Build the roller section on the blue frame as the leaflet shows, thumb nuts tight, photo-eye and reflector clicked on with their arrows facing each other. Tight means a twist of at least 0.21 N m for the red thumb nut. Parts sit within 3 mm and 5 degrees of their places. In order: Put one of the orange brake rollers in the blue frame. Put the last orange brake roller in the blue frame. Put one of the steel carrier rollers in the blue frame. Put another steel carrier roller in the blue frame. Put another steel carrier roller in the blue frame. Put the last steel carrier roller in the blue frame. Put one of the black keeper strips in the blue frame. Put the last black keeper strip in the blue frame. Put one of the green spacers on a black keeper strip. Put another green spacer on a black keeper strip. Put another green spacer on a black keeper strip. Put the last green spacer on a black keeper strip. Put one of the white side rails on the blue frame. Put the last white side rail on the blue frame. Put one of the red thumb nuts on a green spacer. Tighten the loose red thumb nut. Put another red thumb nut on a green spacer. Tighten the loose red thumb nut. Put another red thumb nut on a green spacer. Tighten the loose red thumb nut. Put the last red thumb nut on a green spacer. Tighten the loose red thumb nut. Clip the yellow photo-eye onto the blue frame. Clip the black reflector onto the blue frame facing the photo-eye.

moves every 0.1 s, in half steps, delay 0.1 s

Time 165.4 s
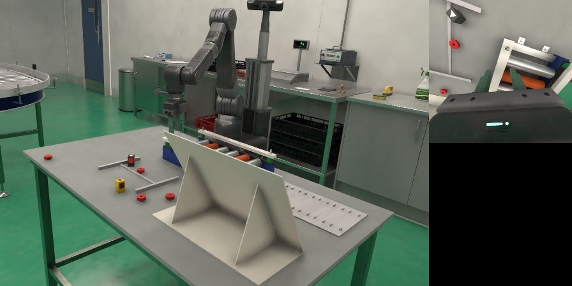C518 R460608605501600500537500593042e507495667

R429526431500462502500
R431528431500462500500
R431532431498462500500
R433538433498464502500
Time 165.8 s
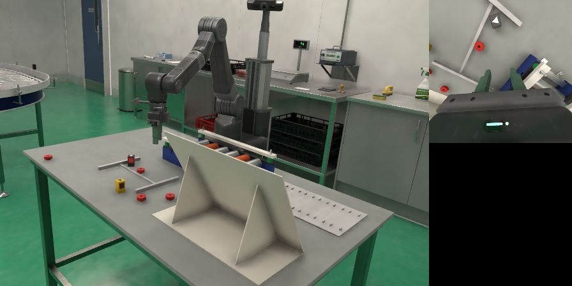C518 R445615589501600501509499600042e496505651

R443550443498470502500
R456562456498476500500
R473554475498486500500
R490540492500494502500
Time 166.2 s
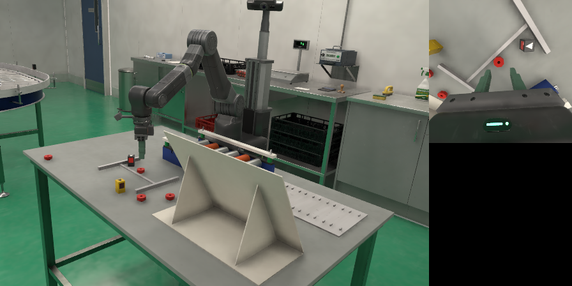C518 R433627577501600500488500599042e486518637

R500522500
R502514502498500500500
hold
hold
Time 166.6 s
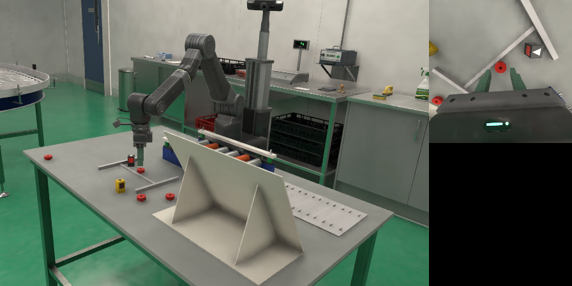C518 R433632577500600500487500599042e485522634

hold
hold
R502518500
R504536500
R502538502
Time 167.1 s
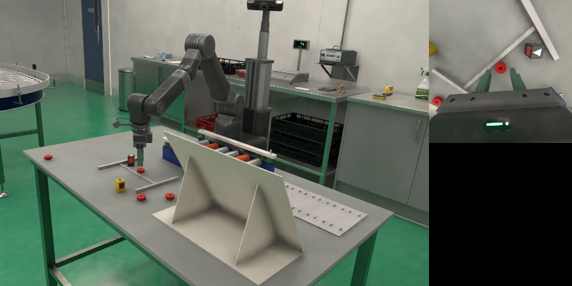C518 R433633577500600500487500599042e484522634

R500528504
R500514504
hold
hold
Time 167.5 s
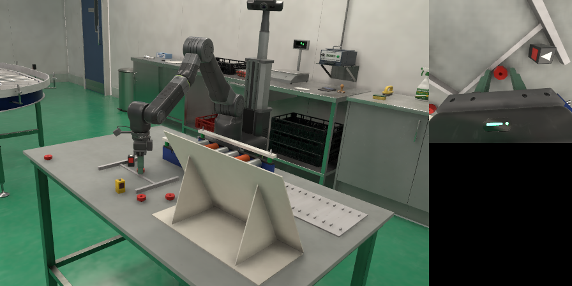C518 R433640577500600500487500599042e483525632

R502498502500500500471
hold
hold
hold
hold
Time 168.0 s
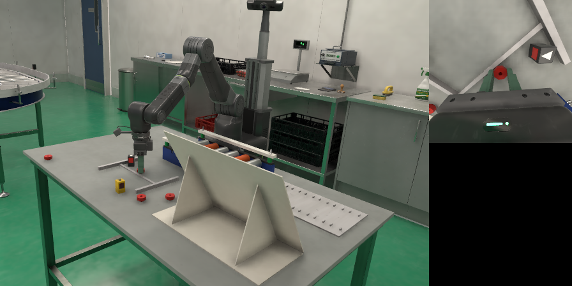C518 R433640577500600500487500599028e483525632

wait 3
R500480502
R500458504
R509432514500496500500
R517416525500490500500
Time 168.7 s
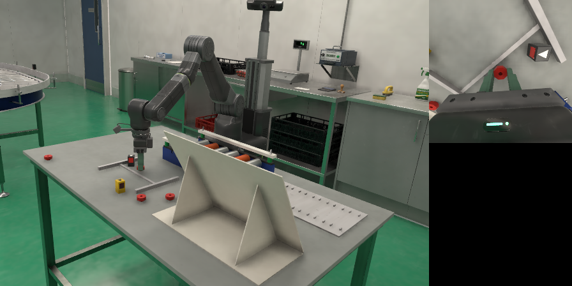C518 R433635577500600500487500599028e484523633

R530412539500484500500
R540422552500480500500
R549436564500476500500
R556448573502472500500
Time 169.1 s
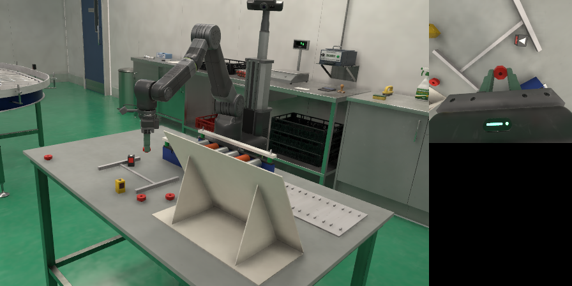C518 R439618585500600499476501597028e491510644

R560458577502470498500
R562466579500470498500
R562474581500468500500
R562480583502468500500
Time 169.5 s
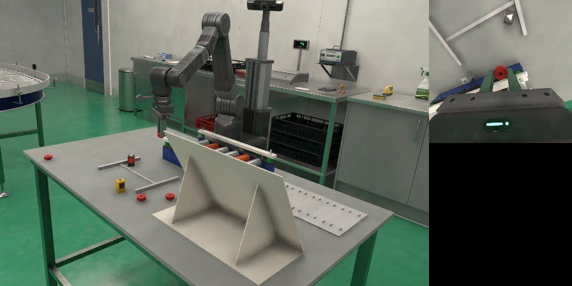C518 R452608601500600499455501589028e501498660

R564482583502468500500
R564482581500468500500
R564482583500468498500
R564484583502468498500
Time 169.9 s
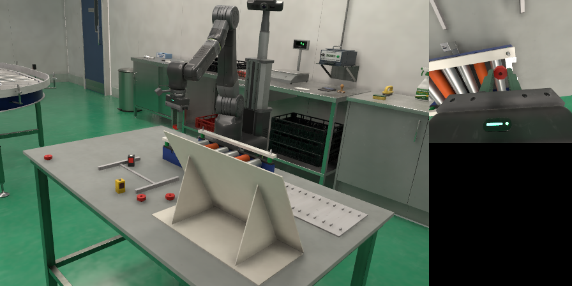C518 R465604619500600499434500575028e512491678

R562484581502468500500
R564484581500468500500
R564482581500468500500
R562484579502470500500
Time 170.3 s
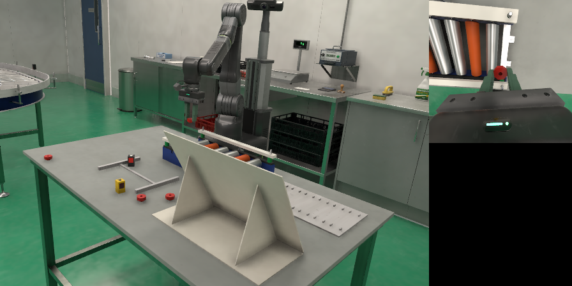C518 R479601637500600499418500557028e522487698

R551494568502474498500
R536504550500480498500
R521516527500488498500
R508522510
